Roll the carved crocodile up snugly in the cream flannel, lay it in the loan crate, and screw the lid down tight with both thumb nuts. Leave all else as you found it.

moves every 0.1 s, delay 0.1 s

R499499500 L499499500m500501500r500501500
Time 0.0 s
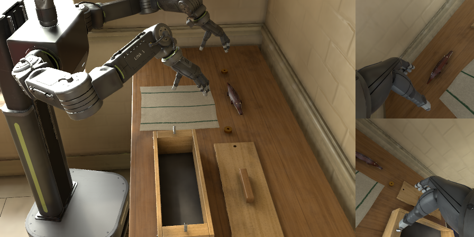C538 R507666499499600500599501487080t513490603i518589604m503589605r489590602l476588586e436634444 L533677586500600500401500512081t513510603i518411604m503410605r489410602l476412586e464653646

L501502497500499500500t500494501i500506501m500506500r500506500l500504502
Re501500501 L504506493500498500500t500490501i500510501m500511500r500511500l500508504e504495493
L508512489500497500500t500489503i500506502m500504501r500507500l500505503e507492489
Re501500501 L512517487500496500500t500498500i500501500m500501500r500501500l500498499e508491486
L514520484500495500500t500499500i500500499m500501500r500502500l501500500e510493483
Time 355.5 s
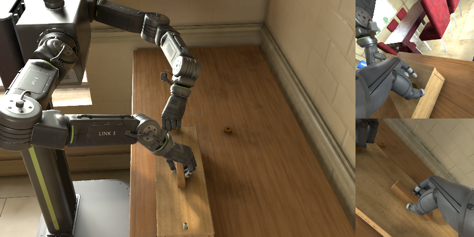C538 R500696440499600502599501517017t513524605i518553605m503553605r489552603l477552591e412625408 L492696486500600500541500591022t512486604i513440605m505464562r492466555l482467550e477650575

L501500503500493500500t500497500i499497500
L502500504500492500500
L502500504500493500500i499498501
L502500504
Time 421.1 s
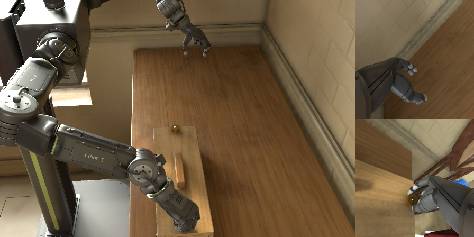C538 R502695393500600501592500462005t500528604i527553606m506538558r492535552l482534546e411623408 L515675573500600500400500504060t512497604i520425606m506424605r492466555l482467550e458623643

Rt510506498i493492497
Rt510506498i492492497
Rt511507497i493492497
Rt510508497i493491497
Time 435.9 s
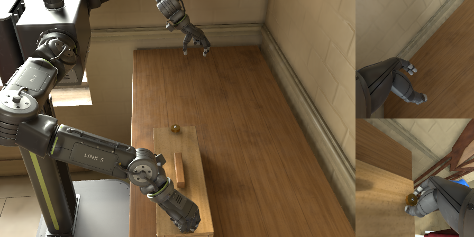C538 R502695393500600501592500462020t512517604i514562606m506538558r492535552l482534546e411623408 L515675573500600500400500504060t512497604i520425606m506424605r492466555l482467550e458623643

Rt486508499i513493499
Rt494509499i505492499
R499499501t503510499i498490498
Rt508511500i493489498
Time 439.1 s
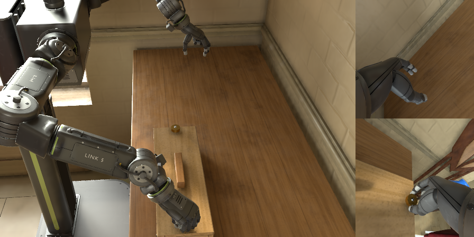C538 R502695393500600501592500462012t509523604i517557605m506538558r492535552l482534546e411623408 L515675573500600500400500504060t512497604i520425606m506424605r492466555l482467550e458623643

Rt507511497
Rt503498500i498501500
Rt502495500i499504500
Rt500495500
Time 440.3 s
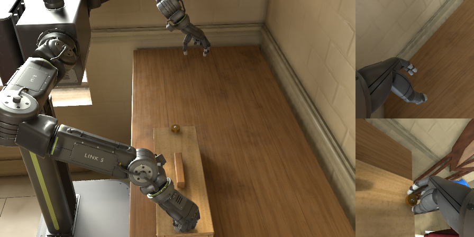C538 R502695393500600501592500462004t500529604i527552605m506538558r492535552l482534546e411623408 L515675573500600500400500504060t512497604i520425606m506424605r492466555l482467550e458623643

Rt508505500i494493498
Rt509505499i494493497
Rt510505498i493493497
Rt511506498i493493497
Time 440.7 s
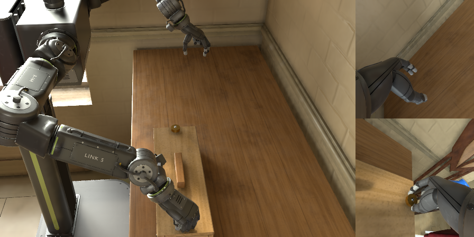C538 R502695393500600501592500462007t502526604i524554605m506538558r492535552l482534546e411623408 L515675573500600500400500504060t512497604i520425606m506424605r492466555l482467550e458623643

Rt511507497i492492497
Rt511508497i493491497
Rt510509497i495490497
Rt508511497
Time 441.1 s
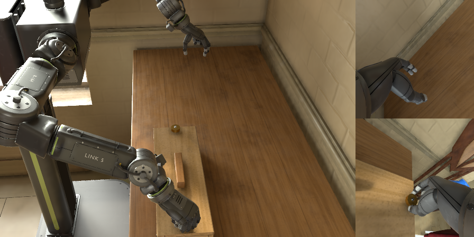C538 R502695393500600501592500462013t510522604i515557605m506538558r492535552l482534546e411623408 L515675573500600500400500504060t512497604i520425606m506424605r492466555l482467550e458623643

Rt504500500i498501500
Rt502497500i498504500
Rt502496500i499505500
R499499501t497497500i503503500
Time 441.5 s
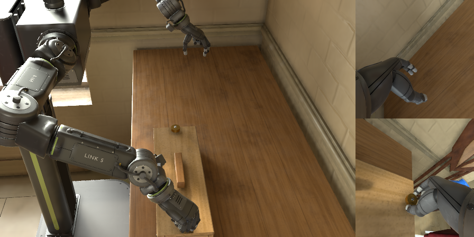C538 R502695393500600501592500462017t514520604i512560605m506538558r492535552l482534546e411623408 L515675573500600500400500504060t512497604i520425606m506424605r492466555l482467550e458623643

Rt490500500i510500500
Rt484504500i515495500
Rt485507500i514493500
Rt492508500i506492500
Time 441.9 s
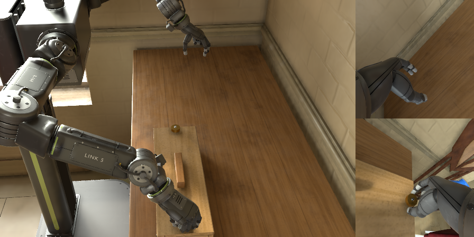C538 R502695393500600501592500462014t500521605i527558605m506538558r492535552l482534546e411623408 L515675573500600500400500504060t512497604i520425606m506424605r492466555l482467550e458623643

Rt501510500i498491499
Rt508512499i494489498
Rt510508499i494491497
hold
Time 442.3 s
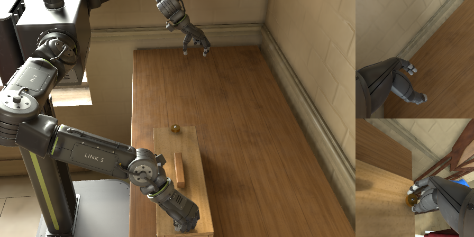C538 R502695393500600501592500462004t500528605i527552605m506538558r492535552l482534546e411623408 L515675573500600500400500504060t512497604i520425606m506424605r492466555l482467550e458623643

Rt508505499i494493497
Rt509505499i493493498
Rt511506498i493493497
Rt511507498i493492497
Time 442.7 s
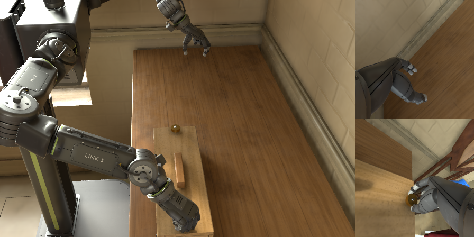C538 R502695393500600501592500462009t503525604i522555606m506538558r492535552l482534546e411623408 L515675573500600500400500504060t512497604i520425606m506424605r492466555l482467550e458623643

Rt511508497i493492497
Rt511509497i494491497
Ri496490497
Rt505500500i497500500
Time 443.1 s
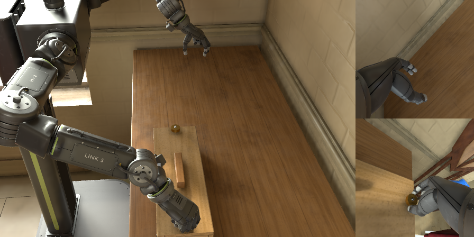C538 R502695393500600501592500462014t512521604i514557605m506538558r492535552l482534546e411623408 L515675573500600500400500504060t512497604i520425606m506424605r492466555l482467550e458623643

Rt503498500i498502500
Rt503497500i499505500
Rt499497500i500504500
Rt492499500i507502500
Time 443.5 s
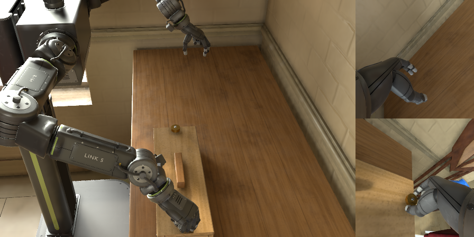C538 R502695393500600501592500462018t515519604i512561605m506538558r492535552l482534546e411623408 L515675573500600500400500504060t512497604i520425606m506424605r492466555l482467550e458623643

Rt486503500i513497500
Rt484507500i515493500
Rt490508499i510492499
Rt498509499i502491499
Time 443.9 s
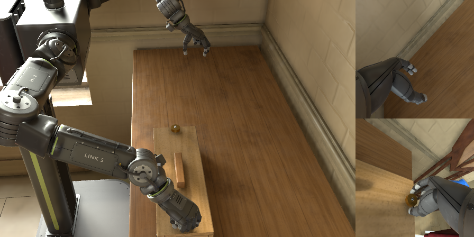C538 R502695393500600501592500462012t498523605i528556605m506538558r492535552l482534546e411623408 L515675573500600500400500504060t512497604i520425606m506424605r492466555l482467550e458623643

Rt506511499i496490498
Rt508511499i493489498
Rt509506500i494492498
Ri494492498
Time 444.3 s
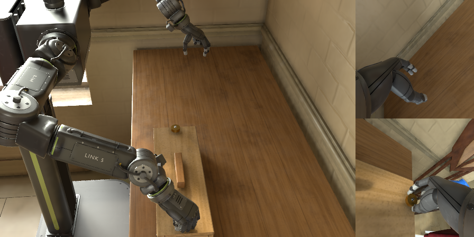C538 R502695393500600501592500462005t500528604i527553605m506538558r492535552l482534546e411623408 L515675573500600500400500504060t512497604i520425606m506424605r492466555l482467550e458623643

Rt509506499i494492497
Rt510506498i493493497
Rt512506498i493493497
Rt512507498i493492497
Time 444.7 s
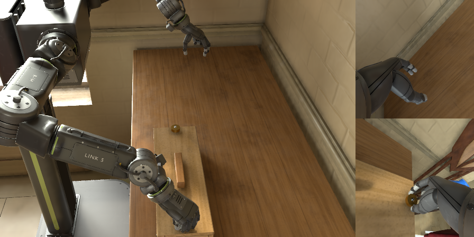C538 R502695393500600501592500462009t503525604i522555606m506538558r492535552l482534546e411623408 L515675573500600500400500504060t512497604i520425606m506424605r492466555l482467550e458623643

Rt511509497i493491497
Rt510510497
Rt509511497
Rt504499500i498501500
